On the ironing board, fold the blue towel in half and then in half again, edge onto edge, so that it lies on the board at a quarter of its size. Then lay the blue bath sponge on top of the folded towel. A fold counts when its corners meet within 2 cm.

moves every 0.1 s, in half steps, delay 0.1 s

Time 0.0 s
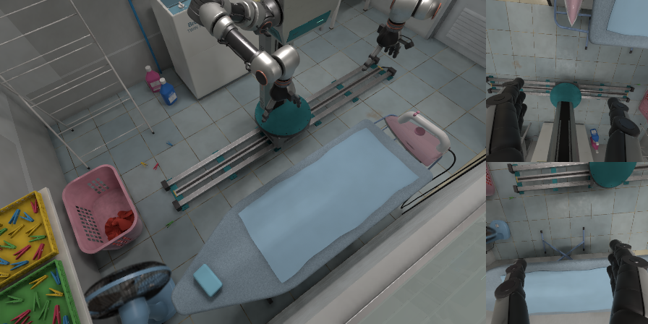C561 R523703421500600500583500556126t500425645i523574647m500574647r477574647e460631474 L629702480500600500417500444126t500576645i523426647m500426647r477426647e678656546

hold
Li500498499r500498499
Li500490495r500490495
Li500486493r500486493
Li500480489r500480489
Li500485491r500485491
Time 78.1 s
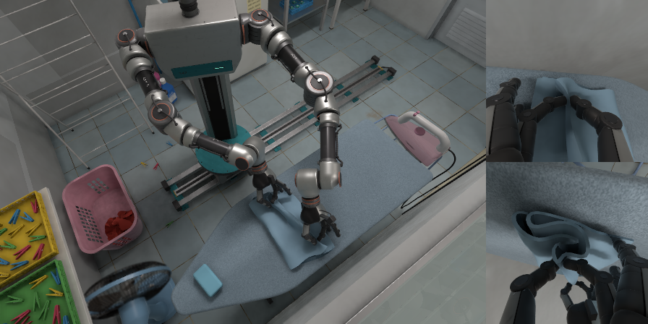C561 R512745342528578444572521566000t500484645i523578645m500501640r477577646e418687403 L550745306517572433414477455001t500512643i523422645m500493642r477422645e556682424

L487502488
L483502488
L485504488
L487504490
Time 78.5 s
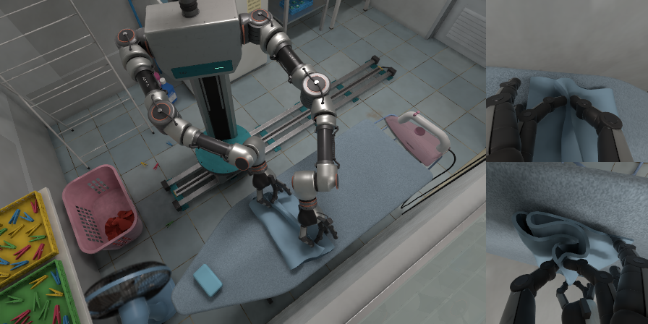C561 R512745342528578444572521566000t500484645i523578645m500501640r477577646e418687403 L547745304517572433414477455001t500512643i523422645m500493642r477422645e553683422

L489502491
L493502493
hold
L504502501
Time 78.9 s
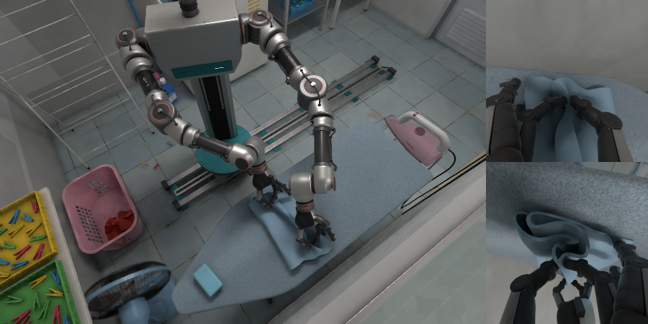C561 R512745342528578444572521566000t500484645i523578645m500501640r477577646e418687403 L545745302517572433414477455001t500512643i523422645m500493642r477422645e550683421

L511498506
L515490510
L517484510
L509478507
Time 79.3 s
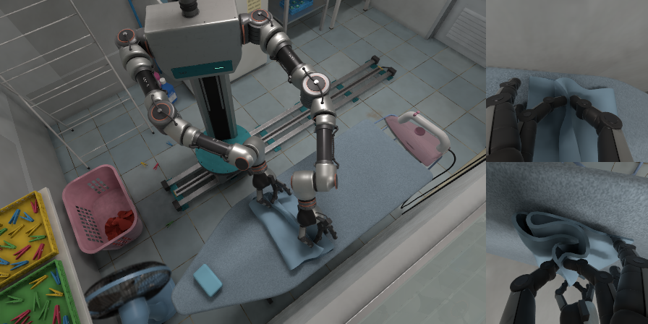C561 R512745342528578444572521566000t500484645i523578645m500501640r477577646e418687403 L547743304517572432414477455001t500512643i523422645m500493642r477422645e553682422

L501476504
L498484502
L498494500
hold
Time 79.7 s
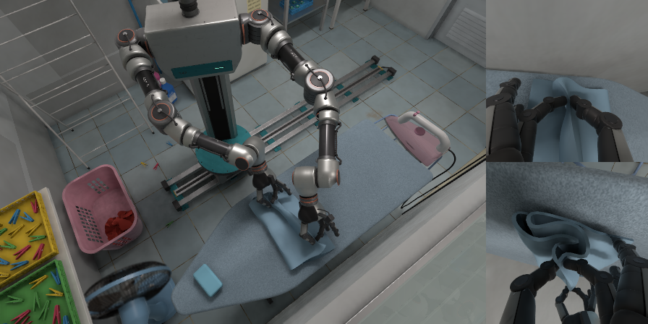C561 R512745342528578444572521566000t500484645i523578645m500501640r477577646e418687403 L548739305517572432414477455001t500512643i523422645m500493642r477422645e555679423

hold
R502498498498500504500 L498500500
R502490500 L494498499
R501480504 L490494499
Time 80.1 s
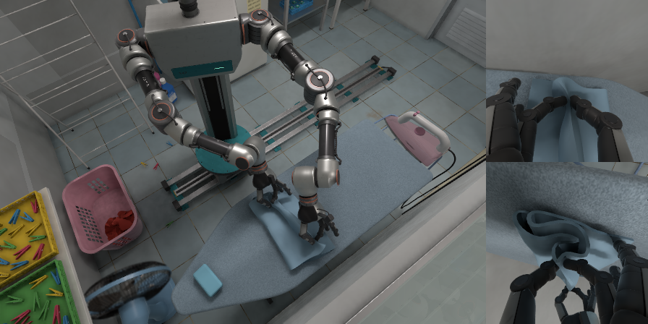C561 R512745342527578444572522566000t500484645i523578644m500501640r477577646e419687403 L547739305517572433414477455001t500512643i523422645m500493642r477422645e555679423

R499474508498502502500 L484492500
R500470514 L477490503
R501470520 L475488505e497484496
R502476518e495482495 L481490504e496482498
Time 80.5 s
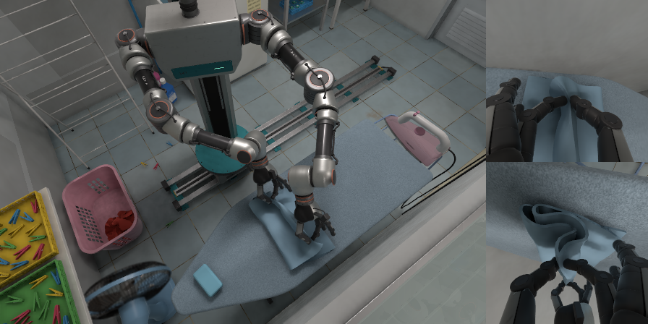C561 R512740344526578443572523565000t500484645i523577645m500501640r477577646e418684402 L544737305516572433414477455001t500512643i523422645m500493642r477422645e555678423

R500486514 L485494504
R501492506
hold
hold
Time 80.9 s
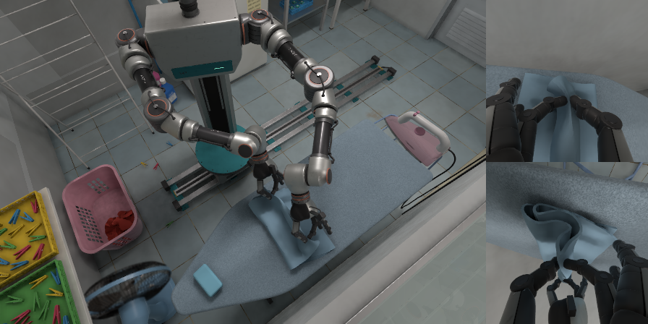C561 R512736347526578443572523565000t500484645i523577645m500501640r477577646e417681401 L541736306517572432414477455001t500512643i523422645m500493642r477422645e555675423

L500500500
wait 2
L498498500
L498498502
hold
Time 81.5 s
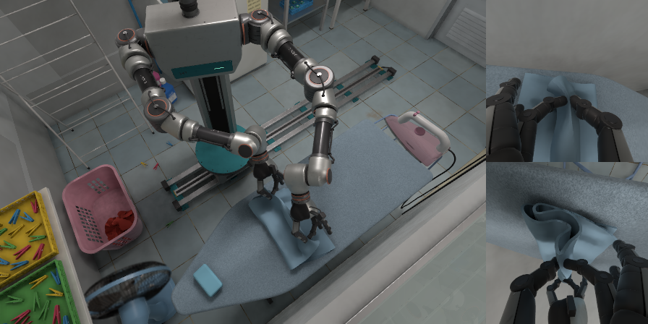C561 R513736347526578443572523565000t500484645i523577645m500501640r477577646e417681401 L541735306517572433414477455001t500512643i523422645m500493642r477422645e555675423

hold
hold
hold
R516500500 L512500498
R534498500 L527502493
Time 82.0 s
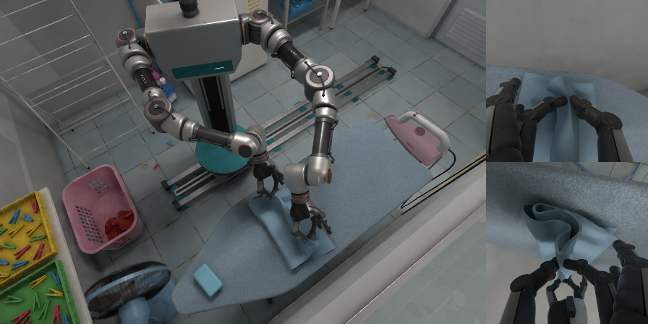C561 R513736347526578443572523565000t500484645i523577645m500501640r477577646e417681401 L541735306517572433414477455001t500512643i523422645m500493642r477422645e555675423

R549504496500498498500 L541508491
R556510491 L544516488
R539512491e552530537 L534526484
R515510494e516534518 L522530485
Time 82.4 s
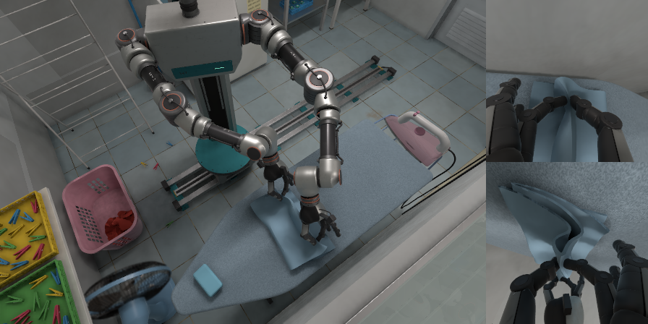C561 R524737346527578443572523566000t500484645i523577645m500501640r477577646e429682408 L549738304516572433414477455001t500512643i523422645m500493642r477422645e555678423

L511520489
hold
hold
hold
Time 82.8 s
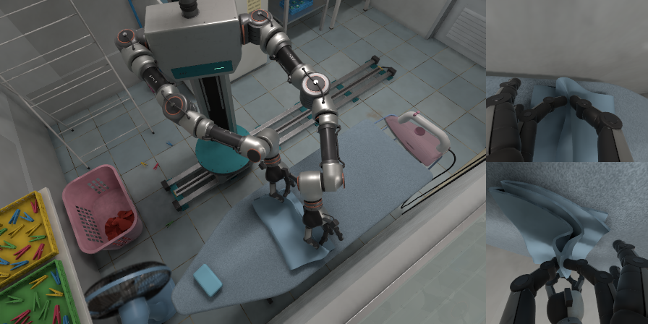C561 R524738345527578443572522566000t500484645i523577645m500501640r477577646e431686411 L551741302516572433414477455001t500512643i523422645m500493642r477422645e552682422

L500500500
hold
L498500498
R498500500 L498500498
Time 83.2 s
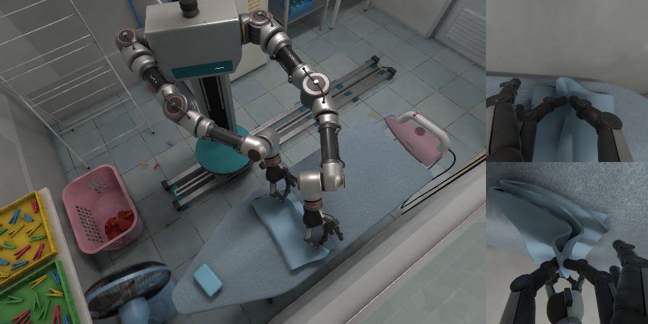C561 R524738345527578443572523566000t500484645i523577645m500501640r477577646e431686410 L551741302516572433414477455001t500512643i523422645m500493642r477422645e552681422

hold
hold
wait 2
R498500498 L498500498
R495500495 L495500495 B498503500
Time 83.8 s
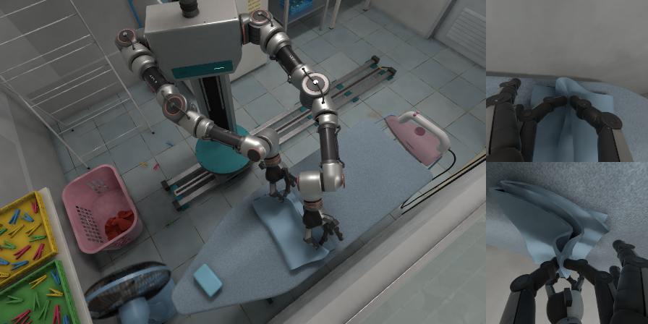C561 R524738345527578443572523566000t500484645i523577645m500501640r477577646e431686410 L551741302516572433414477455001t500512643i523422645m500493642r477422645e552682421

R489500491 L489500493 B497506500
R485500490 L485500492 B496509500
R481502488 L483500488 B495510500
R479500487 L480500485 B494512500
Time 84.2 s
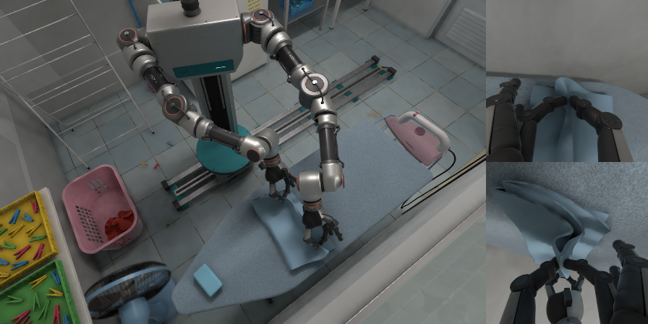C561 R524738345528577443572522566000t500484645i523577645m500501640r477577646e431686410 L551741301517572433414477455001t500512643i523422645m500493642r477422645e551682421

R478500485 L478500485 B494512500
R480500485 L479500487 B495511500
R483500488 L483500490 B495509500
R487500490 L487500490 B496507500
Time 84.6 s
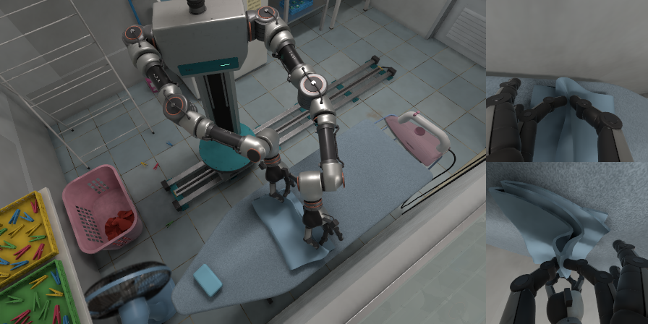C561 R524738345527577443572523566000t500484645i523577645m500501640r477577646e431687411 L551741302516572433414477455001t500512643i523422645m500493642r477422645e550683422

R492498497 L491498495 B498504500
R496500498 L496500498500500498500
hold
hold
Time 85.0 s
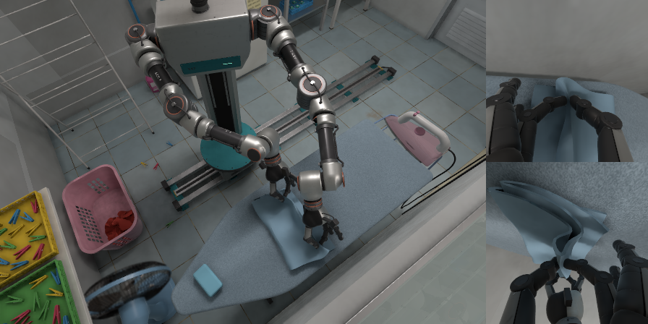C561 R524738345527577443572523566000t500484645i523577645m500501640r477577646e431687411 L551741302517572433414478455001t500512643i523422645m500493642r477422645e549683422

hold
hold
R508510497 L501504504
R515520494 L501510506
